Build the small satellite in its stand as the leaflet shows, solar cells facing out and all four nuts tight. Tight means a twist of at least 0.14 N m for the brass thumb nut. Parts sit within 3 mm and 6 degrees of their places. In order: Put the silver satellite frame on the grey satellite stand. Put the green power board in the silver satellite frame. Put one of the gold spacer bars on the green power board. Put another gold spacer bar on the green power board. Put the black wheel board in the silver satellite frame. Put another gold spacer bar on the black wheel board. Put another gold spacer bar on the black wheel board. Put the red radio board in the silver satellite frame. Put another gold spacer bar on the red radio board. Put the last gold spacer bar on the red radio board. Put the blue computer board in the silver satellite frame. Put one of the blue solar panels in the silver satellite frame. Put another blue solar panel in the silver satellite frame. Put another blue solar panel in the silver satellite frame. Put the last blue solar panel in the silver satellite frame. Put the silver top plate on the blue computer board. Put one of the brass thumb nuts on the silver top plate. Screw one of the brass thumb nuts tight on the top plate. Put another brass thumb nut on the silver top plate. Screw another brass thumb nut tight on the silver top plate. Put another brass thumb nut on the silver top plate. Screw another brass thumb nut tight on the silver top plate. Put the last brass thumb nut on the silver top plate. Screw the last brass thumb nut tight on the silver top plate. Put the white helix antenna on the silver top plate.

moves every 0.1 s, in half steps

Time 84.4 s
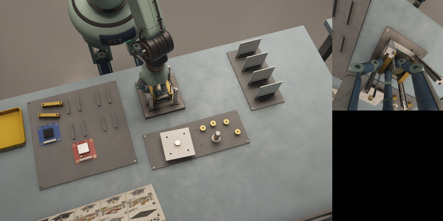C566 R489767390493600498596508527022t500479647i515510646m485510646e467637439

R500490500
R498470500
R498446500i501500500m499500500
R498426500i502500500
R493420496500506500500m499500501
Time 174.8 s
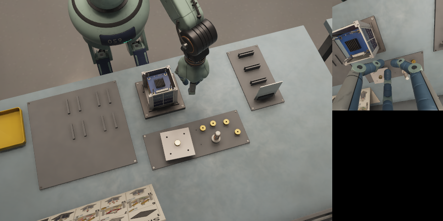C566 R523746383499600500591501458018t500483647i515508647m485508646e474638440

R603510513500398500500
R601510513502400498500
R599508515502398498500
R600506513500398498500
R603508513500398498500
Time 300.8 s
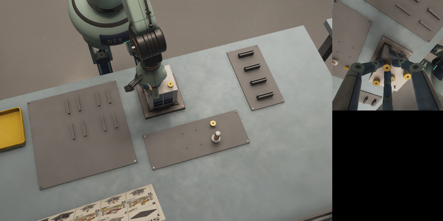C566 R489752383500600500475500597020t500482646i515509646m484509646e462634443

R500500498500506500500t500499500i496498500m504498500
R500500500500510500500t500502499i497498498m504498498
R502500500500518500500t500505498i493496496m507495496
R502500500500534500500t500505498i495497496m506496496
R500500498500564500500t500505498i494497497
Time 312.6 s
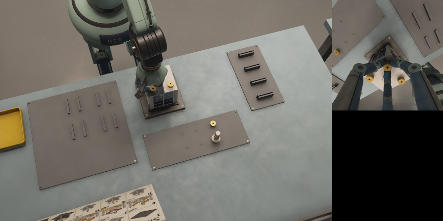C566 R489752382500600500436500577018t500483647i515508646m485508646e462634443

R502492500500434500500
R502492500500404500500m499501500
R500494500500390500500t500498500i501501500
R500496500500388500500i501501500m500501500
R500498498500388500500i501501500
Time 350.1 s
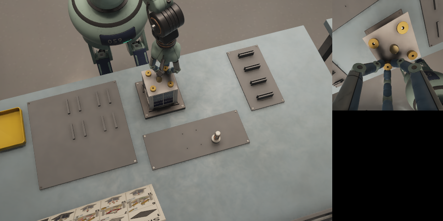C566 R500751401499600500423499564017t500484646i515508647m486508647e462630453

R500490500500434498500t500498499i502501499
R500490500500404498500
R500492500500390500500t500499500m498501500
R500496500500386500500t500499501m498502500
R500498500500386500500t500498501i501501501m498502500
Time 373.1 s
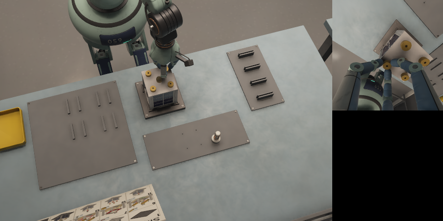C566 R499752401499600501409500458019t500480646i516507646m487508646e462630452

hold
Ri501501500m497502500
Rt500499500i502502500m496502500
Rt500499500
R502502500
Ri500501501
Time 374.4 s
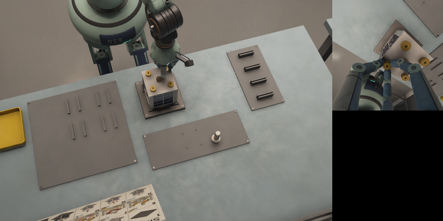C566 R499752401499600501409500459017t500482647i514508647m486507647e462630452

R500500500500502500500t500510496i488493493m511494494
Rt500519491i479488486m520489487
R500500500500502500500t500517492m518489488
R500500500500502500500
R500500500500502500500m516489489
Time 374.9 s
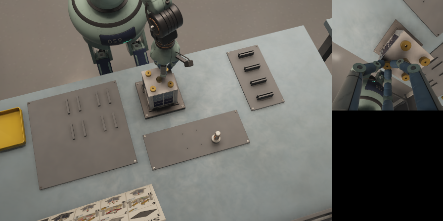C566 R499752401499600501408500461013t500484646i513508646m489507645e462630452

R500498500500504500500t500517491i479487486m517488488
R498498500500504500500t500519490i477486484m519486486
R498498500500504500500t500521488i474484481m522485483
Rt500522487i473484479m523485482
hold
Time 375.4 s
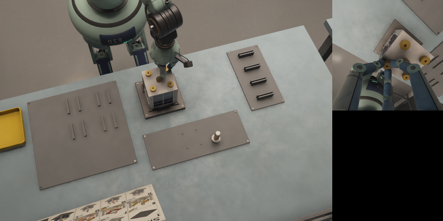C566 R499752401500600501407500463012t500484646i513507646m490507645e462630452

hold
Rm522484483
R500498500500502500500
R500498500500512500500
R500498500500524502500
R500498500500530502500m521483483
R500498500500528500500
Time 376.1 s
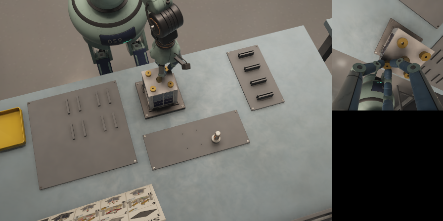C566 R499752401499600501403499477012t500484646i514506646m490507645e462630452

R498498498500518500500
Ri470487479m520484484
hold
hold
R500500498500504500500
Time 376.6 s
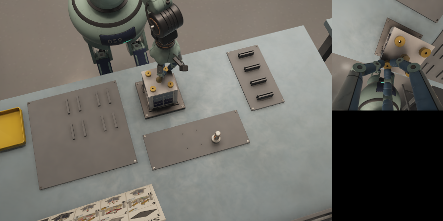C566 R499752401499600501401499485012t500484646i515505646m490506645e462630452

R500500498500510500500
R498500498500514500500
R498500500500514500500i469489479m519484485
R500500500500510500500
R500500500500506500500
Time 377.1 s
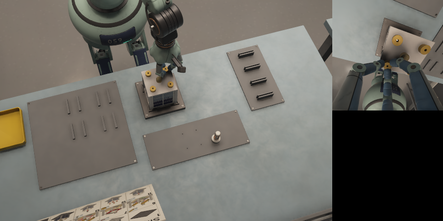C566 R499752401499600501400499494012t500484646i515505646m490505645e462630452

hold
hold
R498500500500496500500t501517491i476490485m515488489
R498500500500492500500t500506497i491497496m505496497
R498500498500486500500t500499500i501500500m499501500
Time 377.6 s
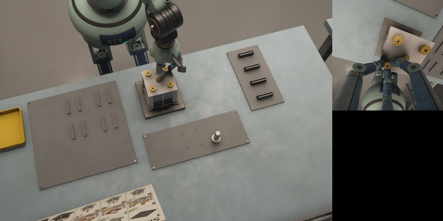C566 R499752402499600501400499492013t500484646i515506646m490505645e462630452

R500500498500482500500t500497500i502501500m497502500
Rt500497500i502501500
Ri502501500
hold
Rt500501500
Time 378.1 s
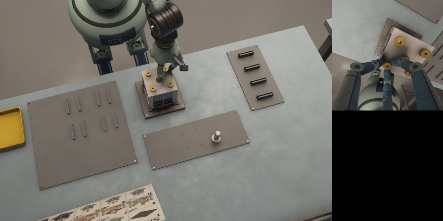C566 R499752401499600501401499484020t500480646i518507647m487507645e462630452

R500496500500498500500
R500480498
R504462493i500501500m498502501
R515460475500496500500t500499500m497502501
R532466456500492500500i500502500m497502501
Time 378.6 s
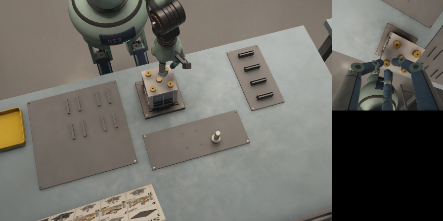C566 R502745397499600500402500481021t500481646i518508647m485508646e461629454

R555484434502490500500m497502501
R572502421502488500500t500499501
R581518413500484500500i500501500
R582528411498484500500t500499500
R576536410498486500500
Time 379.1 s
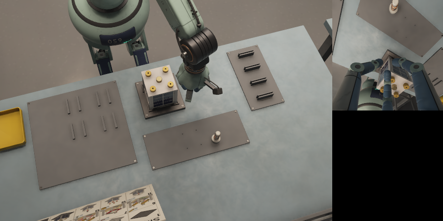C566 R521747375498600502405499468024t500479647i518510647m483510646e475641437

R570542410498486498500
R570546410498484498500
R567546416498486498500m499501500
R557544430498488498500
R546540446498490500500
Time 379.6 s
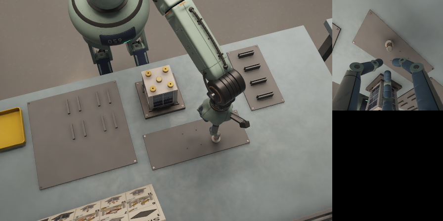C566 R538759353499600502410500457025t500479646i518510647m482510646e489665418

R532536464496494499500
R519530477496496497500
R509518488498498498500
hold
hold
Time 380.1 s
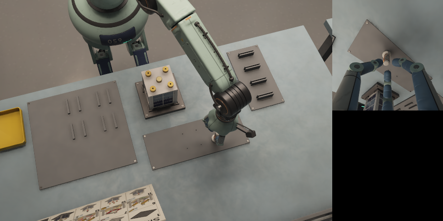C566 R542764348499600501411500454026t500479646i518510647m482510646e493675414

hold
R503518505498500500500t500497500i503502500m497502500
R507536508
R505544505
R502542502
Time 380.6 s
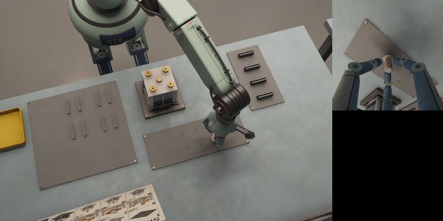C566 R543772349500600500411500454032t500476646i521512647m479512646e494676414

R498538500
R498532500
R498516500
hold
R500500498
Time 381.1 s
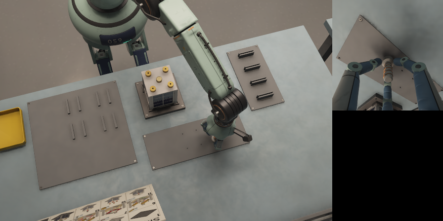C566 R543777349500600500411500454032t500476646i521512647m479512646e495679413

hold
hold
Rt500504500i495497500m504498500
R500500502
Rt500504500i495497500m504498500
Rt500504500i495497499m504498500
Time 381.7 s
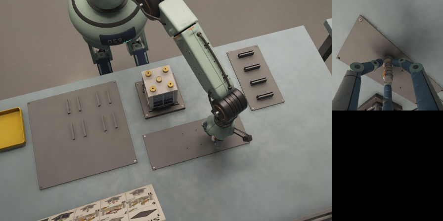C566 R543777349500600500411500454024t500480646i517509647m482511646e495679413

Rt500504500i495497499m504498500
Rt500504500i495498500m504498500
Rt500504500i496498500m504497500
Rt500504500i496498500m504497500
Rt500499500i500499500m502499500
Rt500504498i494496497m506497497
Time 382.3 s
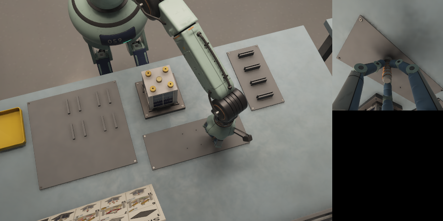C566 R543777349500600500411500454014t500484647i512507647m487508647e495679413

Rt500509495i488493492m512493493
Rt500514493i483491489m516491490
hold
Rt500512494i485492491
hold
R500496500
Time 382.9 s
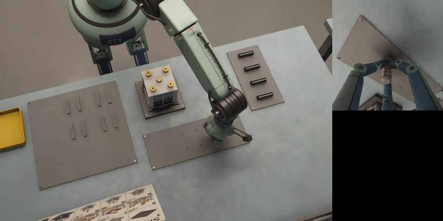C566 R543777349500600500411500454010t500486646i510506646m488507646e495679413

R498480502
R491460506
R476440519500502500500
R458428536500504500500
R436420552500504500500
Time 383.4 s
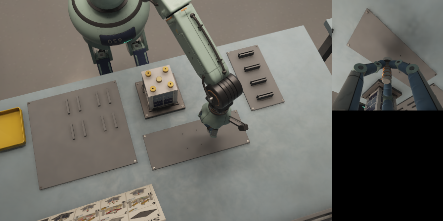C566 R536763355500600499410500456010t500486646i510506646m488507646e490667417

R421420565502506502500
R416420568502506502500
R419424567502506500500
R426434562502506500500
R433448558504506503500
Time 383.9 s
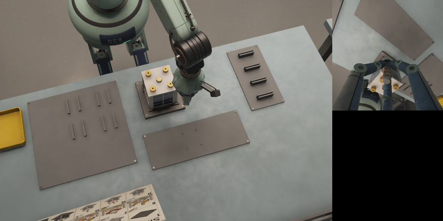C566 R515743373500600499408500461010t500486646i510506646m488507646e473641436

R436470554504506503500
R431488555502506502500
R431498557502506500500
R435502556
R450508543502504502500
